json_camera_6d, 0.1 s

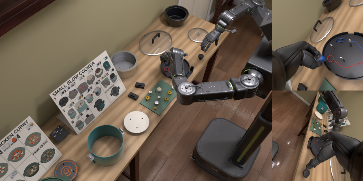R 465 -270 1701, 1 60 80, -83 45 -33, 81, tips 13 -10 103, 18 89 104, 3 90 105, -11 90 102, -24 88 86. L 199 -175 1752, 2 61 80, 44 71 -55, 9, tips 12 -27 104, 20 -48 106, 5 -50 105, -9 -35 47, -19 -35 43. Base. Camera 1399, 0 -60 -80
{"right": {"position": [0.465, -0.270, 1.701], "rotation": [0.560, 0.661, -0.499, -0.828, 0.451, -0.333], "gripper": 0.081, "thumb": [0.013, -0.010, 0.103], "index": [0.018, 0.089, 0.104], "middle": [0.003, 0.090, 0.105], "ring": [-0.011, 0.090, 0.102], "little": [-0.024, 0.088, 0.086]}, "left": {"position": [0.199, -0.175, 1.752], "rotation": [0.898, -0.359, 0.255, 0.440, 0.710, -0.550], "gripper": 0.009, "thumb": [0.012, -0.027, 0.104], "index": [0.020, -0.048, 0.106], "middle": [0.005, -0.050, 0.105], "ring": [-0.009, -0.035, 0.047], "little": [-0.019, -0.035, 0.043]}, "base": [0.000, 0.000, 0.000]}

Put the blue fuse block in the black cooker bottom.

{"right": {"position": [0.466, -0.270, 1.701], "rotation": [0.561, 0.660, -0.500, -0.828, 0.450, -0.334], "gripper": 0.081, "thumb": [0.013, -0.010, 0.103], "index": [0.018, 0.089, 0.104], "middle": [0.003, 0.089, 0.105], "ring": [-0.011, 0.090, 0.102], "little": [-0.024, 0.088, 0.086]}, "left": {"position": [0.210, -0.189, 1.760], "rotation": [0.972, -0.198, 0.128, 0.235, 0.774, -0.588], "gripper": 0.000, "thumb": [0.015, -0.045, 0.098], "index": [0.018, -0.037, 0.102], "middle": [0.005, -0.043, 0.102], "ring": [-0.008, -0.035, 0.047], "little": [-0.018, -0.035, 0.043]}, "base": [0.000, 0.000, 0.000]}
